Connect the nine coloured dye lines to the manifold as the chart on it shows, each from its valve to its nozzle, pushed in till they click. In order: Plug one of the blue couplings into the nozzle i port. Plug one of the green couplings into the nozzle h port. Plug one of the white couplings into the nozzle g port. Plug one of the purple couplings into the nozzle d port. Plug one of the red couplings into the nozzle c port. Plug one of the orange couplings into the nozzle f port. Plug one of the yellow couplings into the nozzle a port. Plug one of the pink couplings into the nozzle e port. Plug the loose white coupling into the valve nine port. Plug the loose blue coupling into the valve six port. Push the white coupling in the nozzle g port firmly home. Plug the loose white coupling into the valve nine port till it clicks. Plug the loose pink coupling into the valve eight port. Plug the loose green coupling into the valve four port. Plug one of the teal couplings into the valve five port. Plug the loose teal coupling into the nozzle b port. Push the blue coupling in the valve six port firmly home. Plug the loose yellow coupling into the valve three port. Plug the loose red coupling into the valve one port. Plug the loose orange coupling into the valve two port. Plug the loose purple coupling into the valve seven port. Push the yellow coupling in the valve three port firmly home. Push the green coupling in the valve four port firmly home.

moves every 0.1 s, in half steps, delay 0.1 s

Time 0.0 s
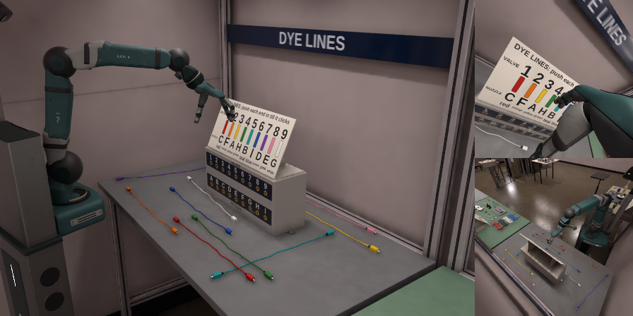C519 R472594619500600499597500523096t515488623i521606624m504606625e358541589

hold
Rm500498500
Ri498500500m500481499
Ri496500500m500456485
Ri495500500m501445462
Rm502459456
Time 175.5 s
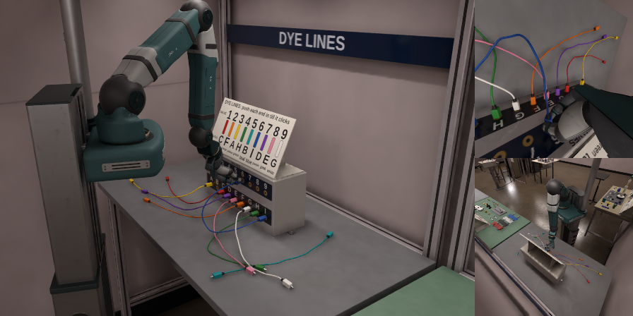C519 R492645603583554513451560563000t517537624i518560625m506545563e464509581

hold
R504500505t502529486i504471485
R504498505t503531484i505469483
R508498507t503532484i505468483
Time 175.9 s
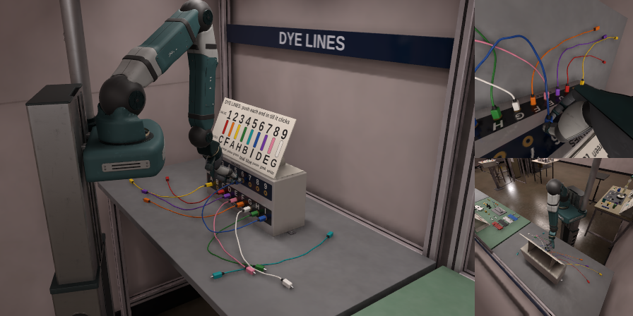C519 R492645603583554513451560563000t517537624i517559625m506545563e464509581

R511498509
R514498511
R518498513503502499500
R520498514
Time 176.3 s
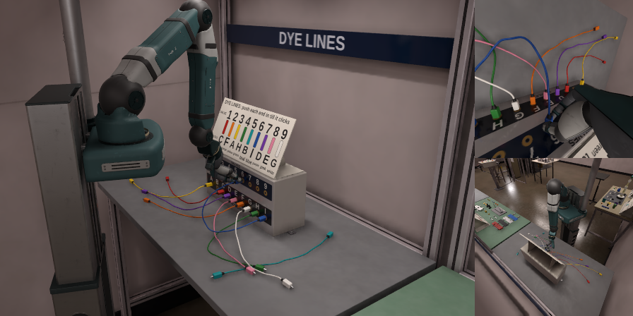C519 R492645603583554513451560563000t518538624i516560625m506545563e464509581

R520498514
hold
hold
hold
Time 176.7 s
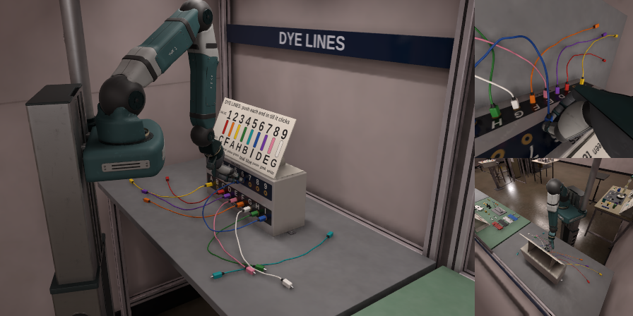C519 R493645604583555513451560563000t519538624i516560625m506545563e464509581

R509498505t501528487i505472487
R505498503t500512496i502488496
R503498499t500499500i500501500
R501498498t500497500i500503500
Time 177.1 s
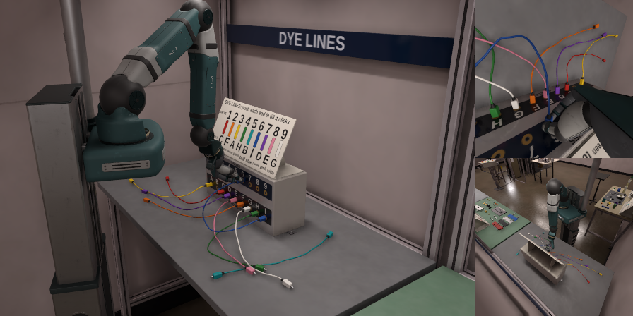C519 R493645604583554513451560563001t518537624i516560625m506545563e464509581

Rt501496500i500503500
R498498496500498500500t500497500
R486496492
R473492486500496500500
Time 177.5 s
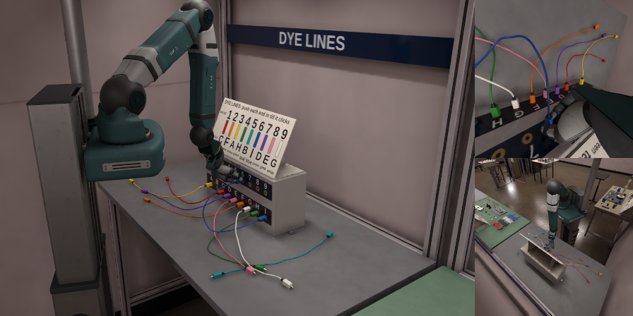C519 R492645603583554514451560563006t519533624i516564625m506545563e464508581

R462484486500492500500
R455474489500492500500t499494500i499504500m500499502
R460470492500492500500t498493500i499503500m500499506
R471472499500492500500t497494500i499503500
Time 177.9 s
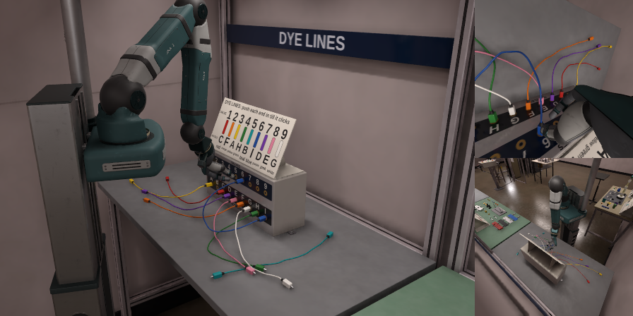C519 R484640601582554518448560561010t518530624i516566625m506544564e460505581

R486482501
Rm500500502
R500500500m500500502
Rm500500502
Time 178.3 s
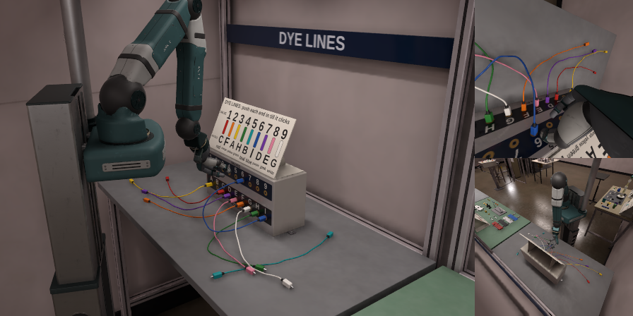C519 R481637601582554520446560559015t516526624i516568625m506544569e456501580

Rm500500502
Rm500500502
R500500500m500500502
Rm500500502
R500498500m500500502
R500490500m500500502e500490500
R500476500e502478501
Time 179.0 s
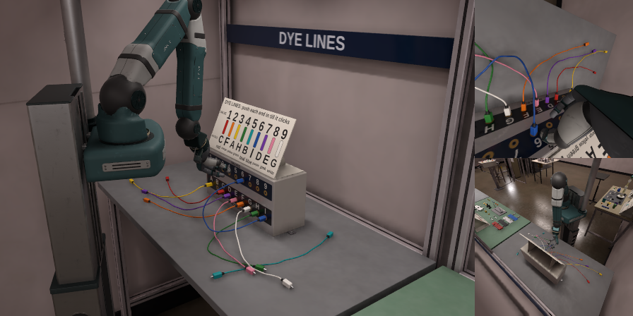C519 R481637601582554520446560559015t516526624i516568625m506543573e456501580

R500468500e501470503
R500474500e502474501
R500486500e500488500
hold
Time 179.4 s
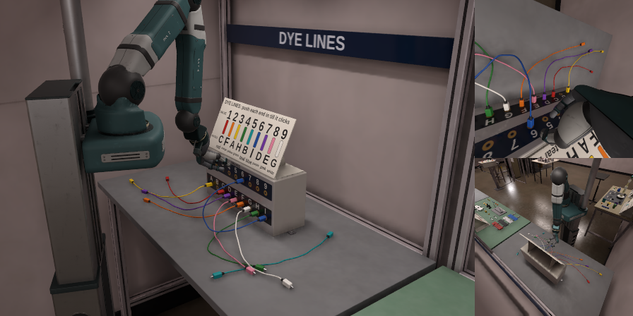C519 R481631601582554520446560559015t516526624i516568625m506543574e456495580

hold
hold
B491500508
B476500523
R492498498 B463499538
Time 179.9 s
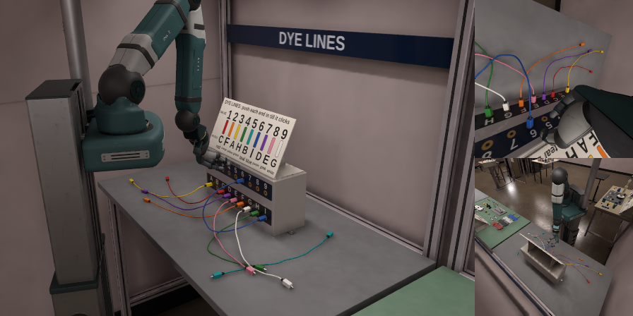C519 R480631602581554521445560559015t516526624i516568625m506543574e455495580

R488496497 B456498546
B457498544
B467499532
B484500515
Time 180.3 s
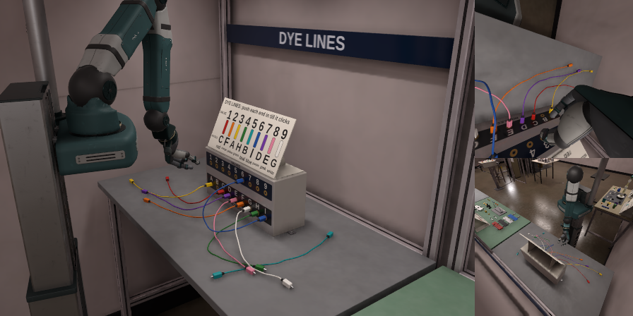C519 R450631605578554531439560551015t516526624i516568625m506543574e430495581

R507502501
hold
hold
R496498499
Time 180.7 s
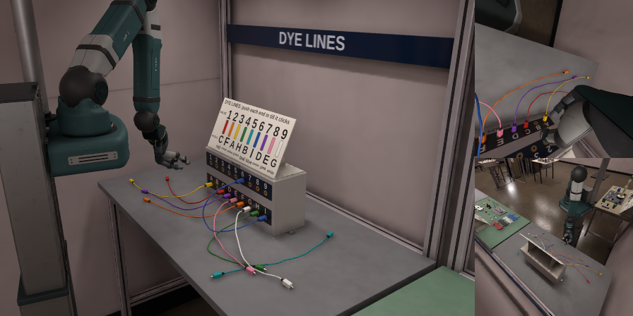C519 R445631606577554533437560550015t516526624i516568625m506543574e424495580

hold
hold
R523498491500508500500
R542494481502516501500
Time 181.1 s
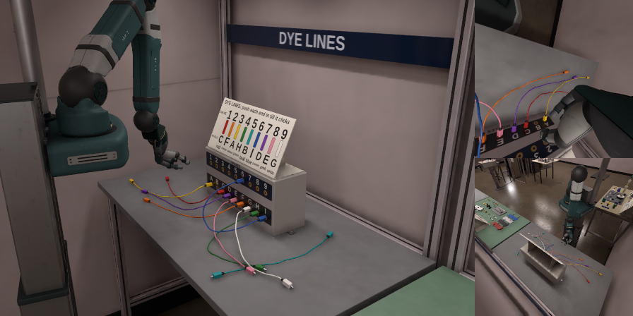C519 R445631605578554533437560550015t516526624i516568625m506543574e424495580

R551492477505532512500
R551494480509548523500
R543494486514556527500
R535496490517558530500
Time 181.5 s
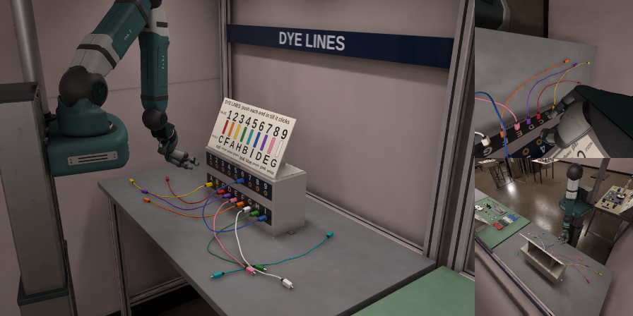C519 R455630601578560516446552566015t516526624i516568625m506543574e430492575

R528496492518558531500
R526498494518558531500
R525500492518558531500
R525500492517558530500t499499500
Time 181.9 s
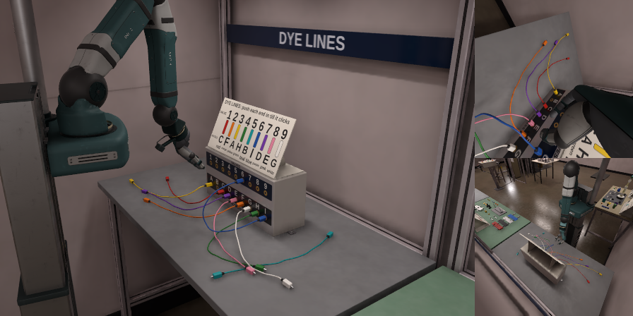C519 R461630598564577493472532590015t516526624i516568625m506543574e434490571

R525500492518558528500t500506499i501493499m500500499
R525500492519558527500t500501500i500498500m500500501
R525502492519558527500t501510498i501490497m500500499
R525504489519560527500t499498500i499501500m500500501
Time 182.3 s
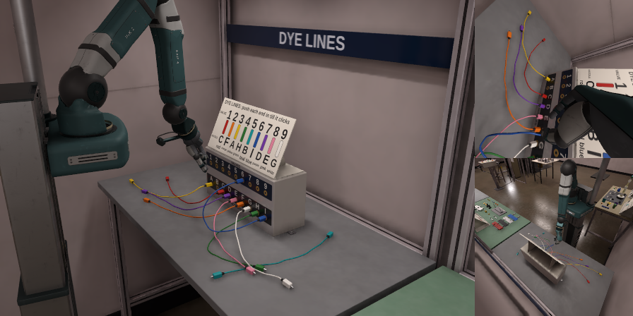C519 R465631596539590481509516598010t516529624i516564625m506543574e437490567

R525504489521560525500t500506499i500493499m500500499
R525504489521560525500t499495502i499506502m500500501
R523506488521560525500t500497501
R522508487522558524500
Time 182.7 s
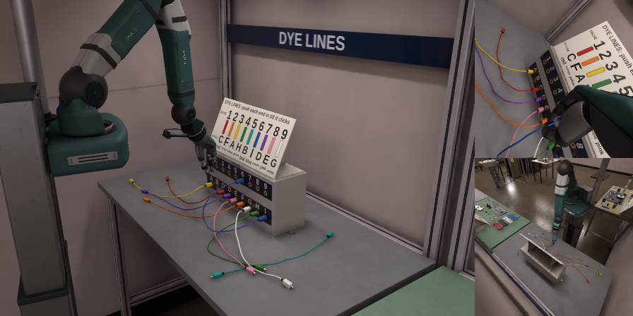C519 R469632594511598485550508586005t515532623i516561624m506543574e442490564

R523508485522558524500
R523508485522560524500
R523510485523560522500
R521512484523558522500
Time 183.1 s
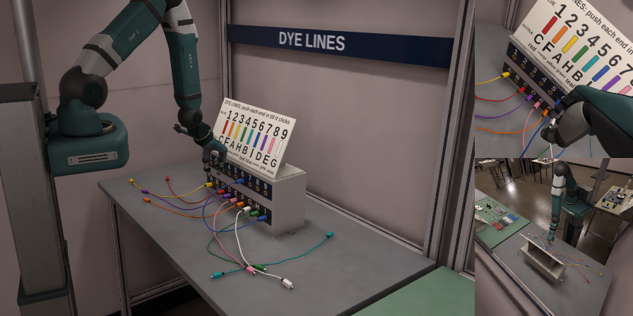C519 R473634592489599502582508557012t515528624i515566626m506543575e446492562

R521512484523560522500
R520512483523560522500
R519514484524558521500
R519514484524558521500
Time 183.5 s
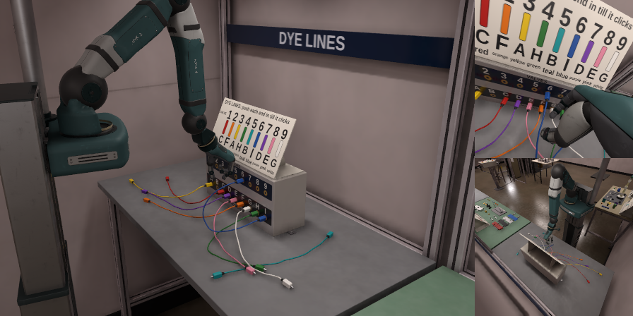C519 R477636590478594527597518517012t515528624i515566626m506543575e451496560

R517514483524560521500
R517514483524560521500
R516516484524560521500
R514518486524560521500
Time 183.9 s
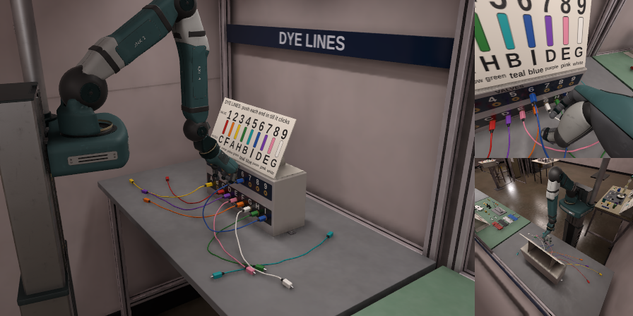C519 R481639589483583553592533477012t515528624i515566626m506543575e455499560

R514518486526560519500
R514518486526560519500
R512518486524558521500
R512520486524558521500
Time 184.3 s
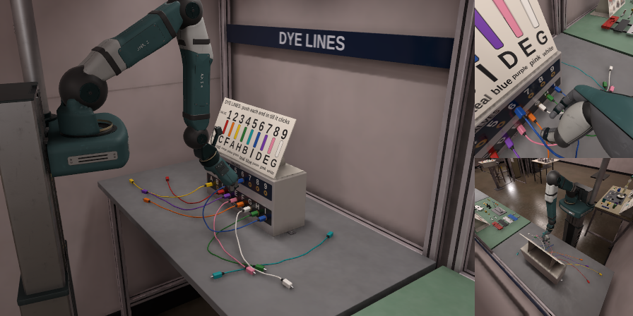C519 R484642587500569572567553449012t515528624i515566626m506543575e459504560

R513522488524560521500
R515528489524560518500
R519546487523554517500
R522564487517546514500
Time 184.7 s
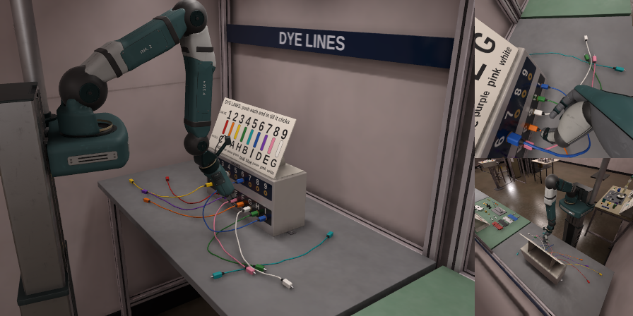C519 R488647585525556579531572438012t515528624i515566626m506543575e462510561

R516572490509526508500
R507566495503508503500
R501540496
hold
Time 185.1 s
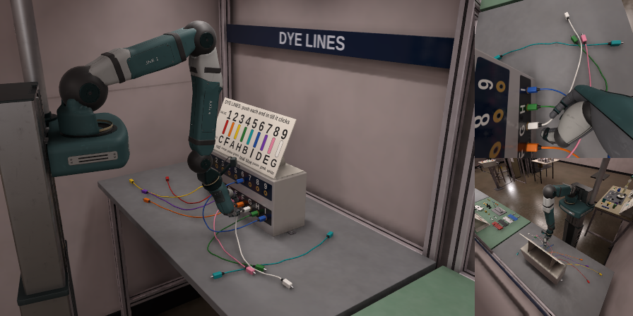C519 R491662583539552576513579440012t515528624i515566626m506543575e467524564

hold
hold
hold
R508510515501498498500i500499500
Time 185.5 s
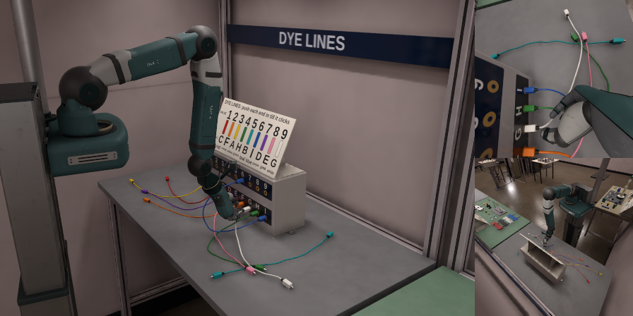C519 R491663583539552576513579440012t515528624i515566626m506543575e468526564

R516520527502494494500t500506499i500493498m500500499
R516520527502494494500t500501500i500499499
R513514522501496496500t500507498i501493498m500500498
R510510516t500502501i500499501m499500500
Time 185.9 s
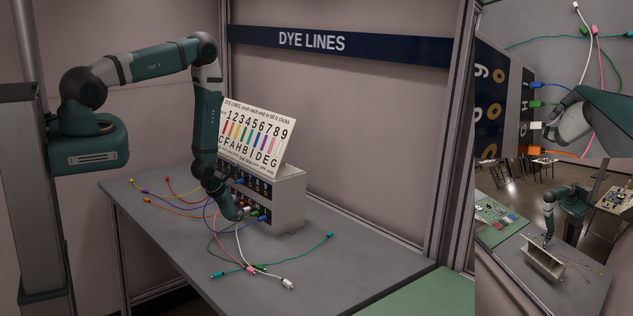C519 R494667588538550578517579441008t515530624i515563624m507543574e468530566

R505508512501498498500m500500501
R504506508t500501501i500499501m500500501
R503502503t500504500i500496500
Rt500505500i500496500
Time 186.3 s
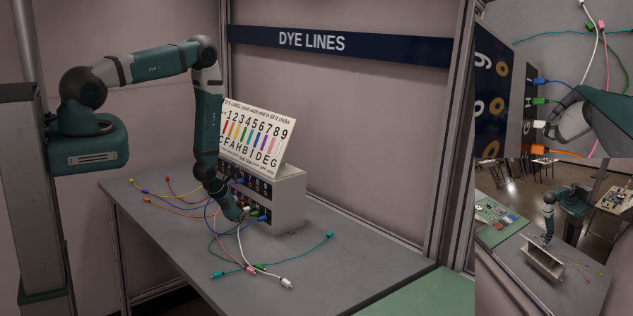C519 R495668590537549579519579442004t515533624i516560625m506544574e468532567

Rt500505500i500496500
Rt501505500i501496500
Rt501506500i501495500
Rt501507499i501495500
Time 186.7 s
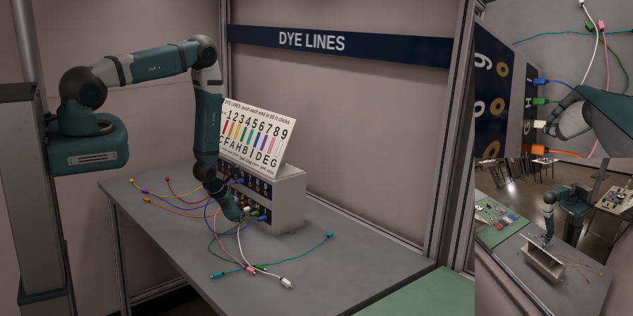C519 R495668590537549579519579442000t514536625i516555625m506544574e468532567

Rt500508500i500496500
Rt501508499i500500499
hold
Rt502509497i502490497m500500499
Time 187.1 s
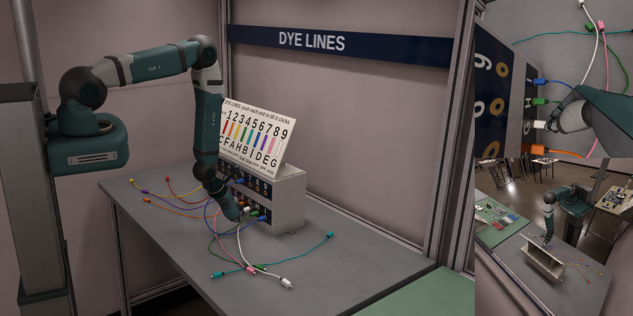C519 R495668590537549579519579442000t514541626i516553626m506544574e468532567

Rt502510497i502490497m500500498
Rt502511496i502490496m500500497
R502502504t502512496i501490496m500500497
R504502508500498500500t502510497i501492497
